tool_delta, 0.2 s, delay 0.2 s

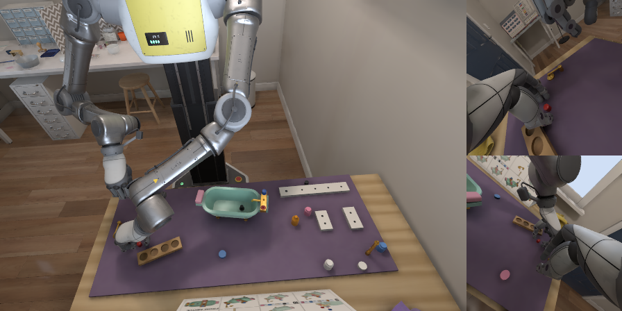R -382 659 476, 0 100 0, 15 0 -99, 2, tips 16 37 134, 17 63 135, 7 47 80, -11 44 71. L -354 755 343, -5 100 0, 100 5 6, 32, tips 15 -26 134, 26 -74 136, 7 -75 136, -11 -43 71. Base. Camera 780, -4 72 69, 100 5 0

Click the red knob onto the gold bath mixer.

R500500500500500500501t500500500i500500500m500500500r500501500 L500500502500500500489t501494500i500507500m500505500r500500500 B500500500
